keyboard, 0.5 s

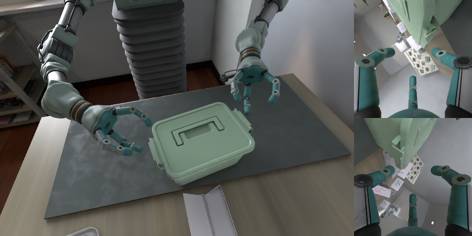R -125 372 244, 88 26 -40, 24 -97 -11, 83, tips 0 -50 147, 43 24 146, -43 25 146. L 190 373 359, -16 26 -95, 4 97 26, 84, tips 0 50 146, 43 -25 147, -43 -25 146. Base. Camera 554, -5 76 64, 100 7 0

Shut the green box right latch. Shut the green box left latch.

R> a64 r34 w36 L> d26 r33 w67 x1
